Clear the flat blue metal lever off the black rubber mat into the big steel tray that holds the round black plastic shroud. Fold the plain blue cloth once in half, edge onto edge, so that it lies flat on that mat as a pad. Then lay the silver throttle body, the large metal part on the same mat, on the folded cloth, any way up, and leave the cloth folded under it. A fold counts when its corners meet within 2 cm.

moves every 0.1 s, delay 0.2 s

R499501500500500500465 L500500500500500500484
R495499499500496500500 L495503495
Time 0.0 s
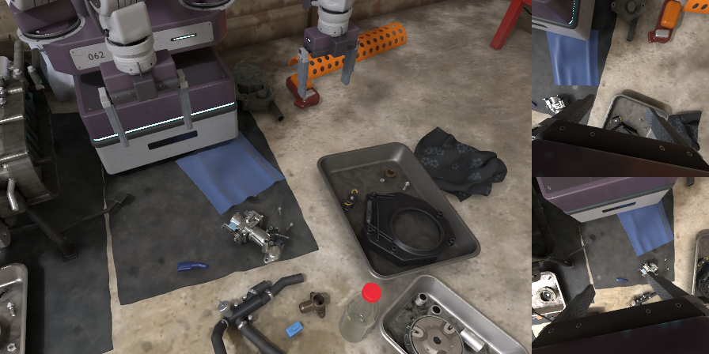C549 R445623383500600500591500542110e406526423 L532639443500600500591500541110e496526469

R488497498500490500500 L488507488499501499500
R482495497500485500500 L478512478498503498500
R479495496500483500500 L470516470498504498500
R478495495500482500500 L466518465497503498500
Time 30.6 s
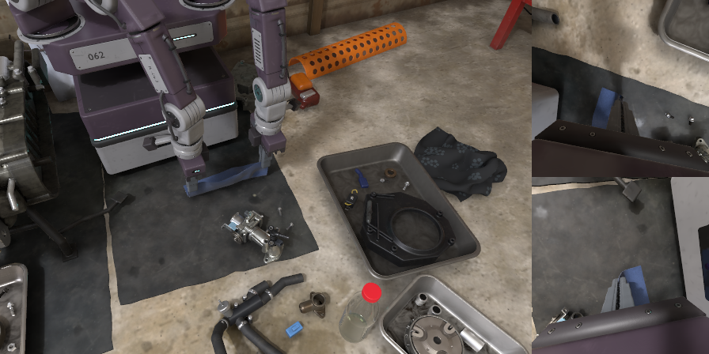C549 R450692402488599508459488590003e431573415 L497692424493599512541514410003e492567433

R505519490502500502513 L505519490502500501513
R503512494 L503511495
L501504498
R501501500
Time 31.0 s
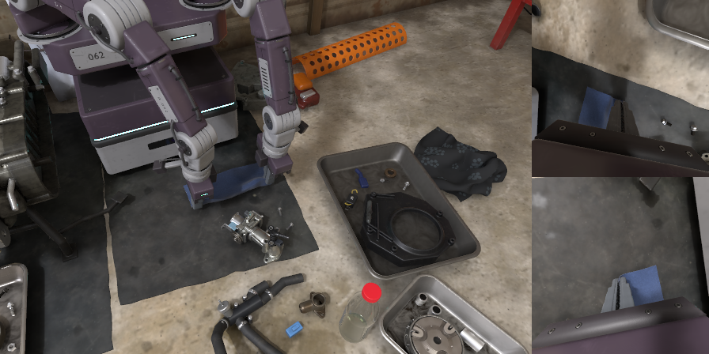C549 R452701397484598512460482590014e430586413 L499701419491598517541519411015e492578432

R501500499 L500501499
R503500494499500498500 L503500493498500499500
R506499489497500496500 L505498488497500498500
R506493487496500495500 L506493486495500497500
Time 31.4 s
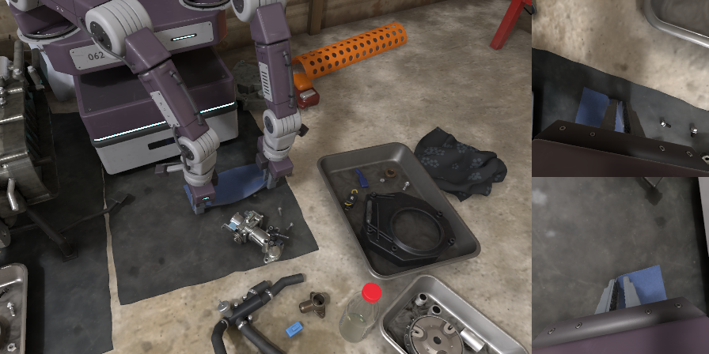C549 R452701396485598512459483590016e430586413 L499701418491598516541519411016e492578432

R505489487496500495500 L506489488494500497500
R505496488497500495500 L505496489494500497500
R505507491497500496500 L504507491496500497500
R503515494497500497500 L503515494497500498500
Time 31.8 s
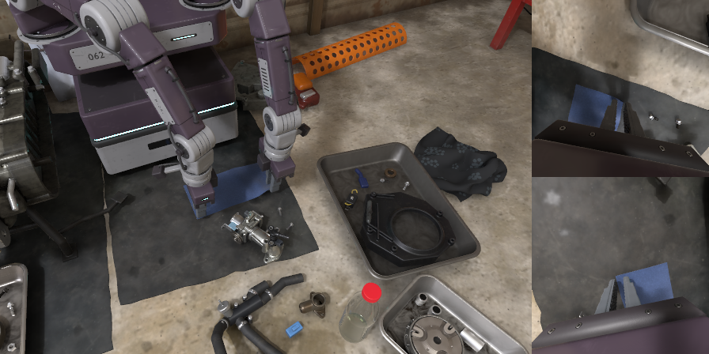C549 R455698391492599507458490590016e429581411 L502698413495599509541510410016e492574432

R501516497498500498500 L502516496497500499500
R501511498 L501511499
hold
hold
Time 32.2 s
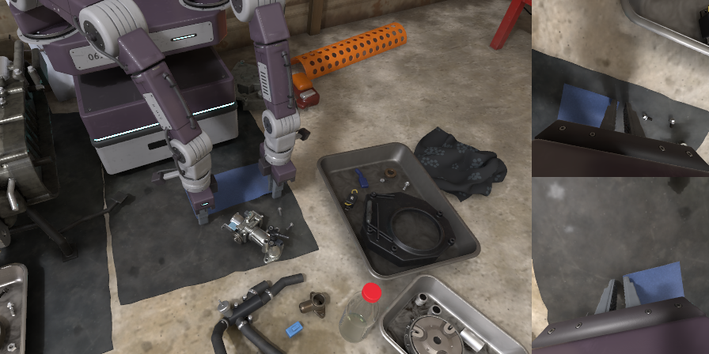C549 R456703389495600504458494591016e429586411 L503703410497600505542506409016e492579432

hold
hold
R501489499500500499514 L500489498500500500514
R500476498 L501477497500501500540
R494465497 L501464493500503499540
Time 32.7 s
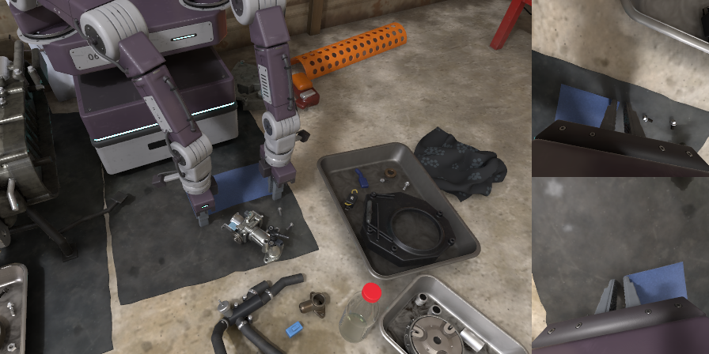C549 R456703389496600504458495591016e429584411 L503703411497600505542505409016e492578432

R484460498 L499459490499506499527
R472460500499500499500 L497461486499511500500
R463464502 L495470484499515500500
R458466503499500500500 L494480482498517500500
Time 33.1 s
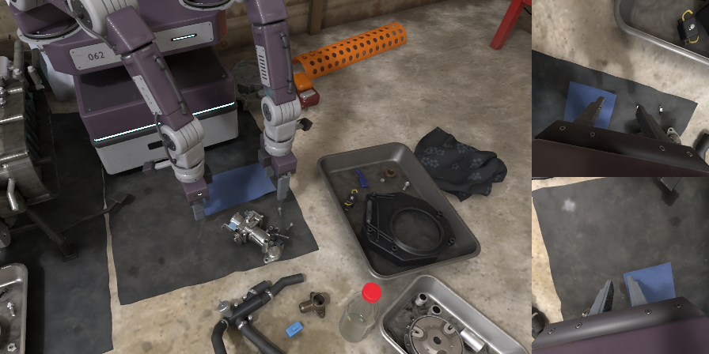C549 R452688388497600503458496591030e425565409 L503688407498600503536504407070e489564433

R457466504499500500500 L494489481498517500500
R456466504500500499500 L494495481498518500500
R458468503500500499500 L494499481498518499500
R465474503 L493501481497518499500
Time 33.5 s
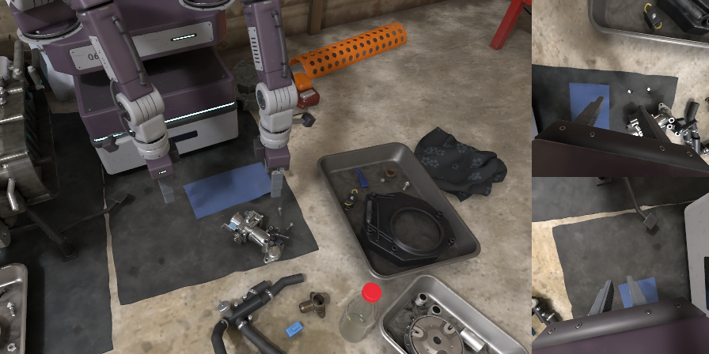C549 R434673389500600501458499591030e414546409 L501680399499600502511502401070e486561432

R474481503500500501500 L493501481498518499500
R485490502 L494501481498518500500
L494500481497518501500
L493501481497518501500
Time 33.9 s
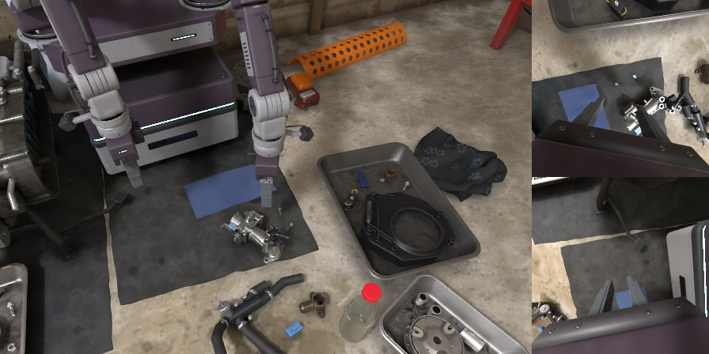C549 R421662390501600500458500591030e406536411 L498680391501600499484499401070e483564430

L493500480497518501500
R500501500 L492501481497517502500
L493501481496517502500
L493502482496517502500
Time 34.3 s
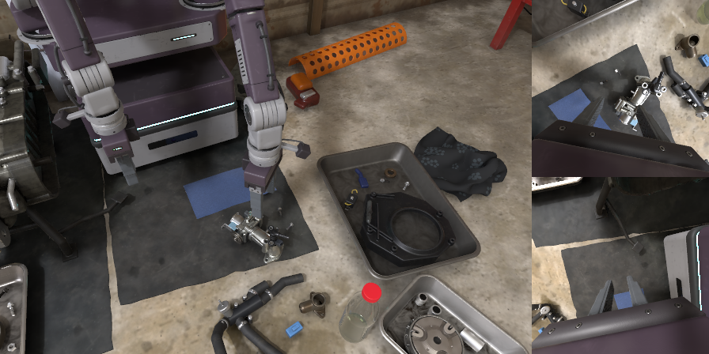C549 R420662390500600501458499591030e406536411 L495680383498600496459495409070e481568428

L494502484496516502500
L496502490498509502500
L499501496499503501500
hold
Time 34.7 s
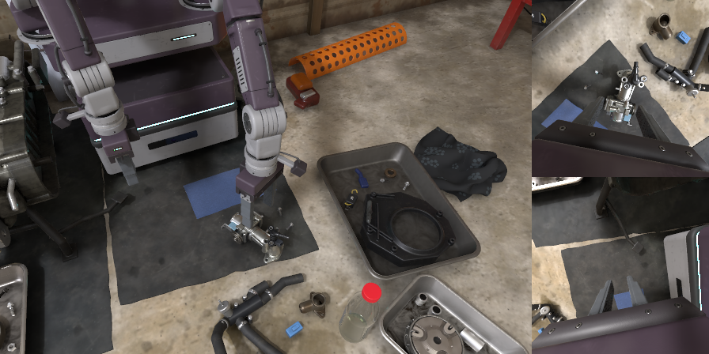C549 R420662390500600501458499591030e406536411 L492680376494600492439490422070e481573427

hold
L500510499
L500520497500501500500
L499528497
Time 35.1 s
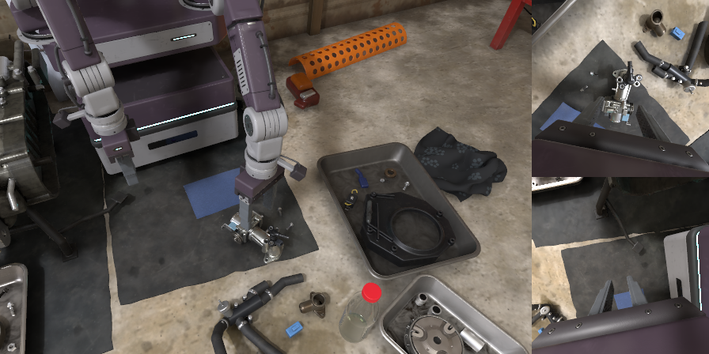C549 R420662390500600501458499591030e406536410 L492681375493599492438490422070e481574427

L498531497499501500500
L498530497
L498526498
L499523498
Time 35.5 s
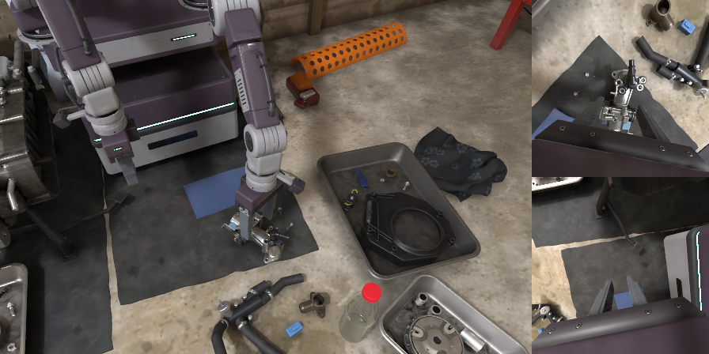C549 R420662390500600501458499591030e406536410 L492692374493599492437490423070e481588427

L498521499500500500485
L499514499
L499507499
L499504500499500500460
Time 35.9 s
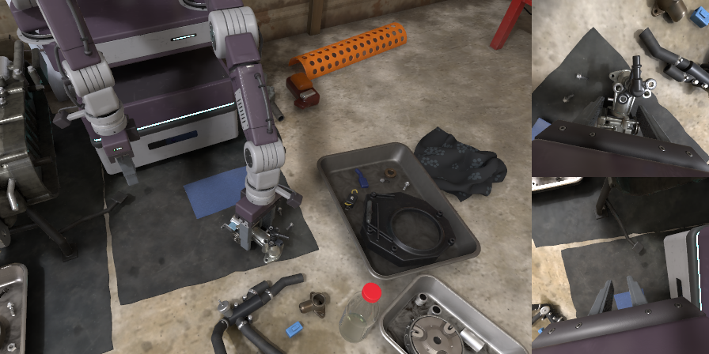C549 R420662390500600501458499591030e406536410 L491701373493599493437490423057e480599429

L499502500500500500460
L500501500500500500490
L500501500500500500490
L500496500500500500490
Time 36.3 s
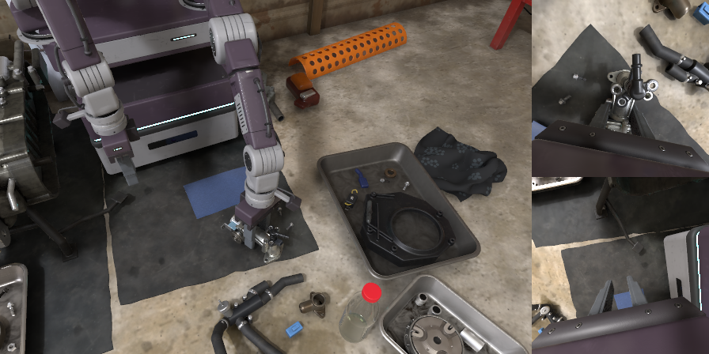C549 R420662390500600501458499591030e406536410 L491702373493599492437490423037e480600429

L500487500
L500477499
L500473499
L500478500
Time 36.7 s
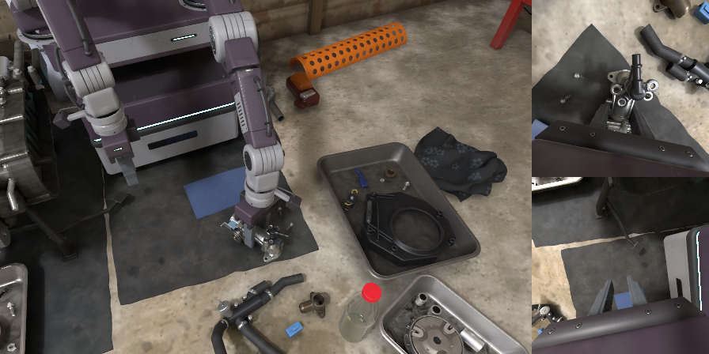C549 R421662390500600501458499591030e406536411 L491699373493599492437489423037e480593428

L500488500
hold
hold
L497499508500493499500
